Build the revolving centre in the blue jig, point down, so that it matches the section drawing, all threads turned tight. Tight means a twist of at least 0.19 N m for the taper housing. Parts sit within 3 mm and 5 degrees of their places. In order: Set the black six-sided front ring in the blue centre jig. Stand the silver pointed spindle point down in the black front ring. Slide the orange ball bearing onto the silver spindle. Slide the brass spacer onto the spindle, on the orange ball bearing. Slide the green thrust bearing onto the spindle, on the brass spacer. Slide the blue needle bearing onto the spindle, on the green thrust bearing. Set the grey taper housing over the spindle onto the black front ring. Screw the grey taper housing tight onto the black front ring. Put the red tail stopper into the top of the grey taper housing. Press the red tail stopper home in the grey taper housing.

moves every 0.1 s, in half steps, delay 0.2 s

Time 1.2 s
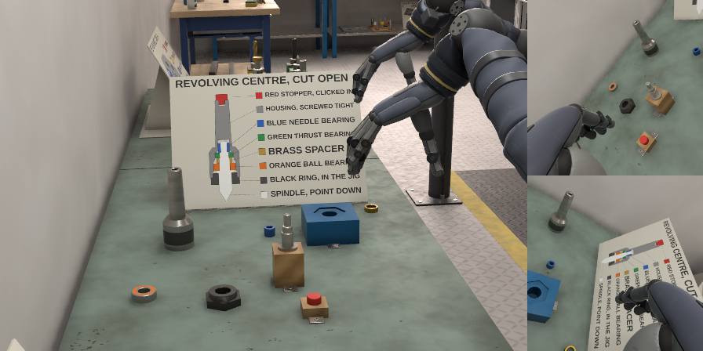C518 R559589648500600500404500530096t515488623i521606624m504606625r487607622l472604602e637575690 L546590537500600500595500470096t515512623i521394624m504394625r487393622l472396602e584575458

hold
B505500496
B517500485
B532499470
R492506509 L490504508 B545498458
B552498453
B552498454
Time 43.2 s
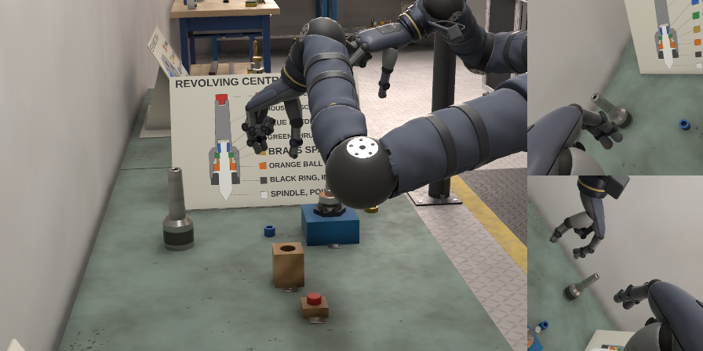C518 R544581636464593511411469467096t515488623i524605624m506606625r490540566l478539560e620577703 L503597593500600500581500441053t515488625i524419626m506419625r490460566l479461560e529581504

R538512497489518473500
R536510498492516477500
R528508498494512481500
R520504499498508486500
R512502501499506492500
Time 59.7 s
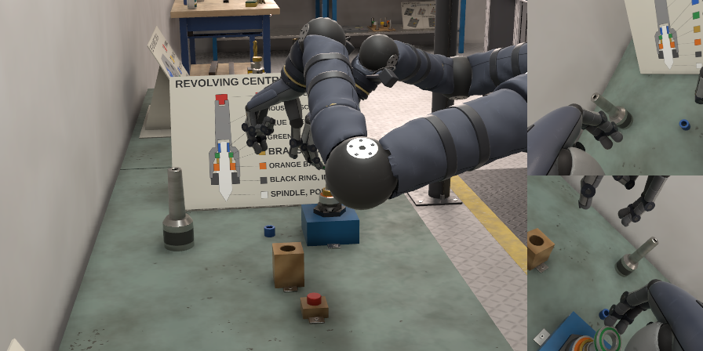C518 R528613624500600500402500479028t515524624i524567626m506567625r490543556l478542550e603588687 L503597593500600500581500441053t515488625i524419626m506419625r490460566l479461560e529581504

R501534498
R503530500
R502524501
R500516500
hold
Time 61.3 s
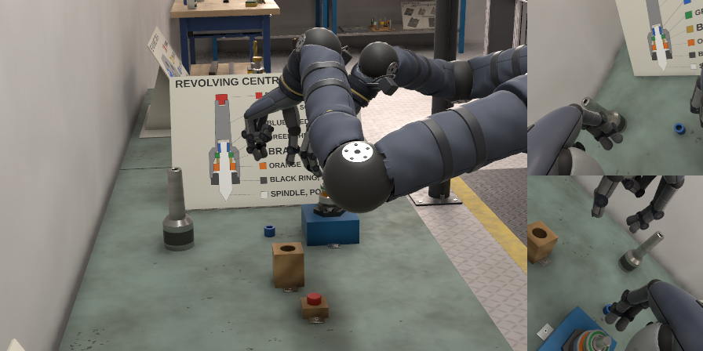C518 R529615625501600501402502479039t515518624i524572626m506573625r490543556l478541551e603589687 L502603599500600500579500438049t515485624i524421626m506421625r490460566l479461559e528584509

R551474567500526500500r500500502l500500502 L494570571500512500500
R557484576500526500500r500500502l500500502 L494572569502512501500
R559490583500526500500r500500502 L493572563502510501500
R559490583500524500500 L495572553502510501500
R561488581501524498500r500500502l500500502 L496560534502508501500
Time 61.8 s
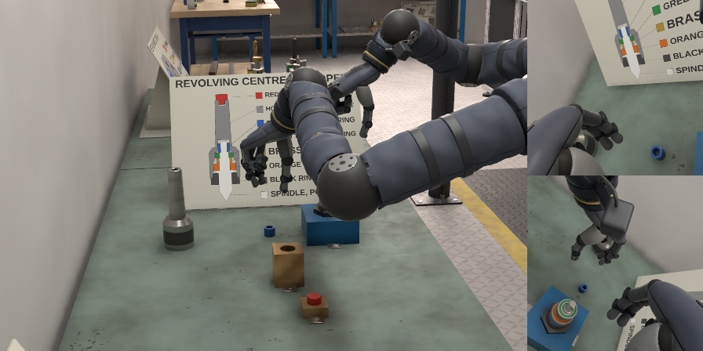C518 R540603640501600500400501496047t515516624i524578626m506578625r490541563l478540556e614583698 L500623618500600500572499430049t515485624i524421626m506421625r490460566l479461559e527593523

R559488580500526497500e577482539 L498546513
R559488580498526499500l501500501e582486533 L499524502
R559488580500526500500r500499501e585490528
R559490580500524500500e584484522
R555490575501522498500
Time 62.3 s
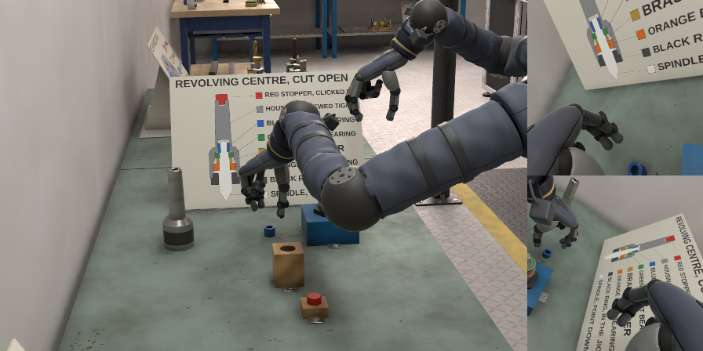C518 R556600663501600500402501520047t515516624i524578626m506578625r490541566l478539559e635581709 L499637626500600500568500427049t515485624i524421626m506421625r490460566l479461559e529599529

R544490560501518498500 L500500500
R529492539500514500500
R513498519
R504500505
R500500500
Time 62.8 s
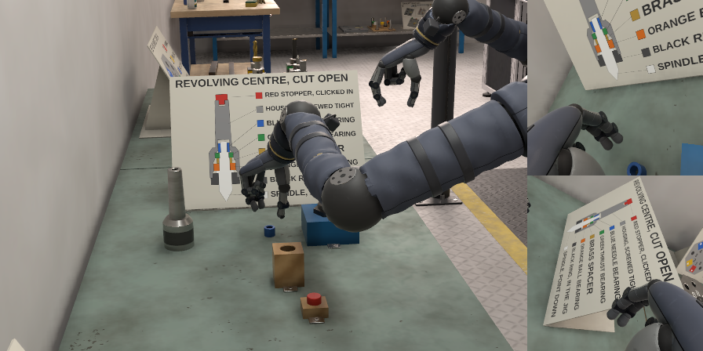C518 R568597680500600500407500538047t515516624i524578626m506578625r490540566l479539559e655577713 L499637626500600500568500427049t515485624i524421626m506421625r490460566l479461559e529599529

hold
L500502500t500495500i500505500m500504500
L501520498i500506500m500505500
L501540498t500495500i500506500m500505500
L500548500t500495500i500506500m500505500
L498544499t500496500i500506500m500505500
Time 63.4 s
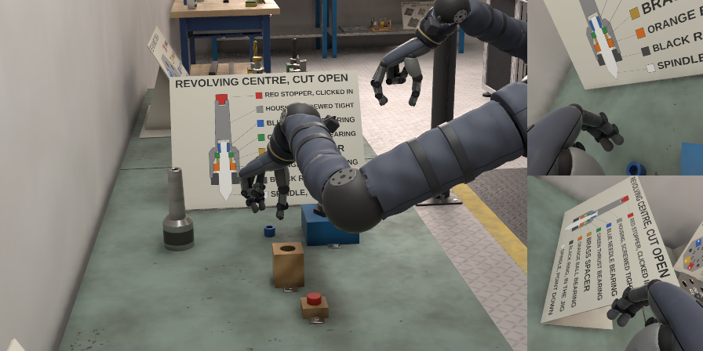C518 R570597681500600500408500539047t515516624i524578626m506578625r490540566l479539559e656577713 L499638626500600500568500427045t515483625i524424626m506423625r490460566l479461559e530600529

L500526500t500496500i500506500m500505500
Lt500495500i500506500m500505500
Lt500495500i500506500m500505500
Lt500495500i500506500m500505500
Lt500495500i500506500m500505500
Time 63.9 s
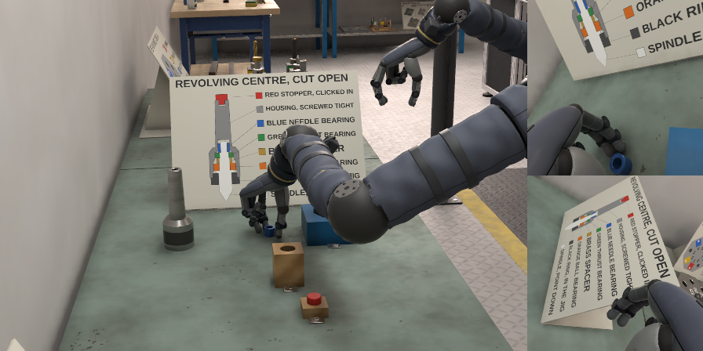C518 R569597681500600500408501539047t515516624i524578626m506578625r490540566l479539559e656577713 L499648626500600500568500427029t515476625i524434626m506431625r490460566l479461559e532604528

Lt500495500i500506500m500505500
Lt500499500i500503500m500505500
Li499501499m500505500
Lt500496499i499504499m500501500
Lt501490498i499506499m500501499r500500499l500500499
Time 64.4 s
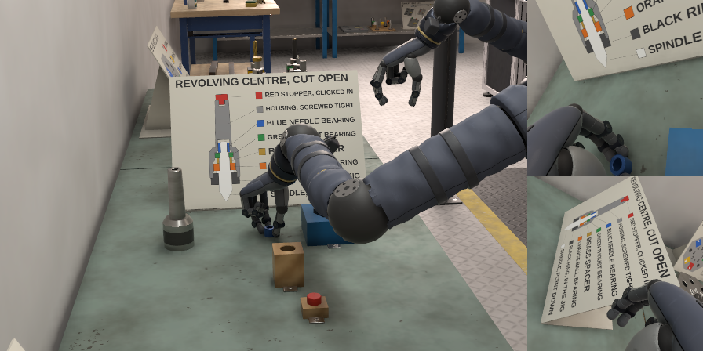C518 R569597681500600500408500539047t515516624i524578626m506578625r490540566l479539559e656577713 L499647626500600500568500427017t515471625i524441626m506439626r490460566l479461559e532604528

Lt501487497i499507498m500502498r500500497l500500497
hold
Lm500504498r500500497l501500497
L500496500r500500497l501499497
L500478500e493486500
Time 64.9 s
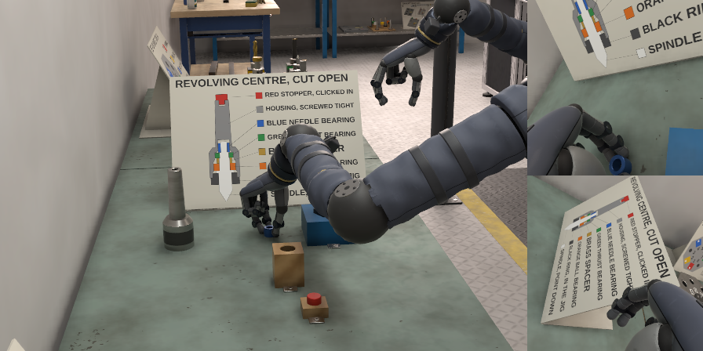C518 R570597681500600500408500539047t515516624i524578626m506578625r490540566l479539559e656577713 L499647626500600500568500427015t514470625i524442626m507439625r490460563l479461557e532604528

L503456500i499507498r500500497l500500498e488478499
L513438499t503488497m499505498r500500497l500500498e487474498
L526424498500502500500l500500498
L542422495500506500500r499499498l500499498
L558426497498512499500t502487497
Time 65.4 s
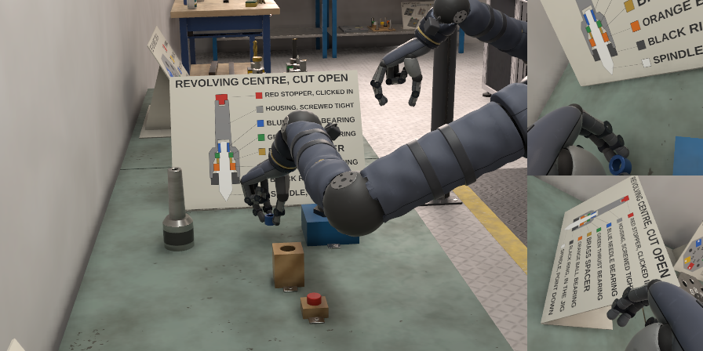C518 R569597681500600500408501539047t515516624i524578626m506578625r490540566l479539559e655577713 L500639626500600500568500427015t514470625i524442626m507439625r491460559l479461554e530600528

L570432497498514499500t502486496i498508497m500505498l500499499
L576436496500514500500r500499499l500499499
L576438496500514500500
L571444496498512499500r500498499l500499499
L554468496498510499500
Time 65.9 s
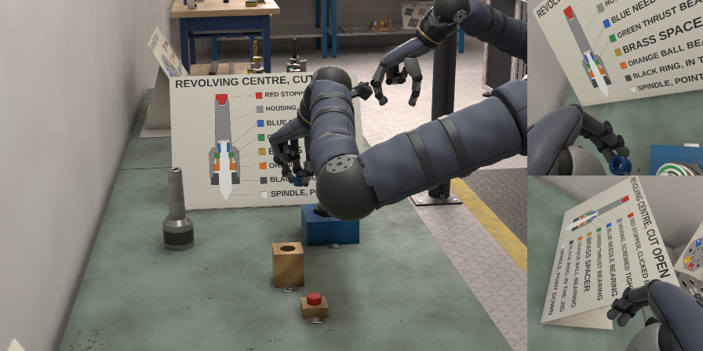C518 R569597681500600500408501539047t515516624i524578626m506578625r490540566l479539559e655577713 L514621625500600500561500421014t514470625i525442626m506439625r490460557l479459552e527594527

L533494498500508497500
L514504500
L504502501
L503500500500500500500
hold
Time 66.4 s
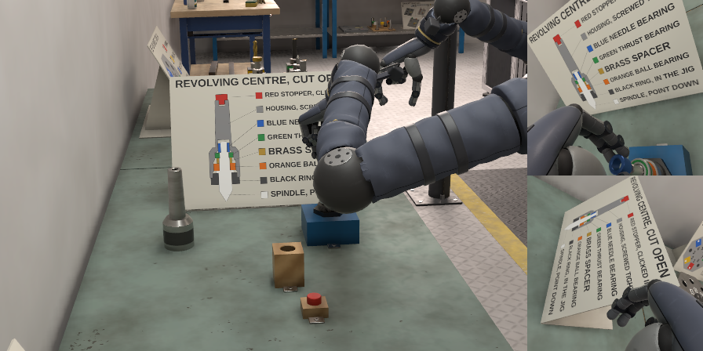C518 R570597681500600500408501539047t515516624i524578626m506578625r490540566l479539559e655577713 L528612624500600500554500416014t514469625i525442626m506439625r490458556l478458551e526592529

L500502500
L498510499503500500500
L498520499504500498500
L501524498504500498500
L501524498e504506488
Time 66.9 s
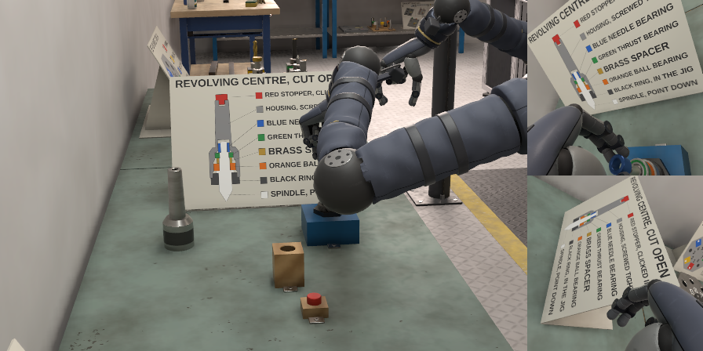C518 R570597681500600500408500539047t515516624i524578626m506578625r490540566l479539559e655577713 L528613624500600501554500416014t514469625i525442626m506439625r490458556l478458551e527593528

L500526500
L500522500
L500514500
Lt503487496i498509497
hold
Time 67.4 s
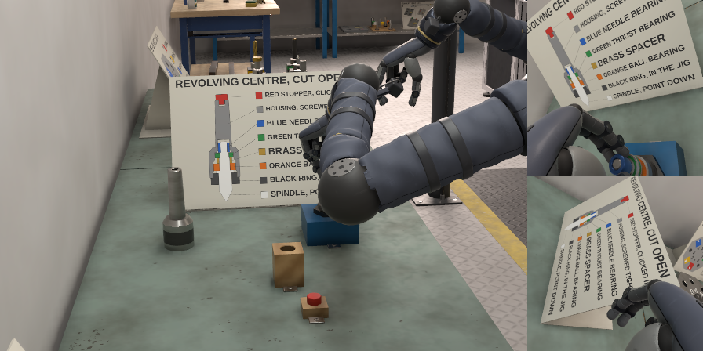C518 R570597681500600500408500539047t515516624i524578626m506578625r490540566l479539559e655577713 L528620624501600502554501416014t514469625i525442626m506439625r490458556l478458551e528595525

hold
Lt502493499i499504499m500503499
L500498500t499500500i499500500m500500501
Lt500501500i500498500m500498500
L500494500t500502500i500497500m500497500
L500474500t500503499i500496499m500496499
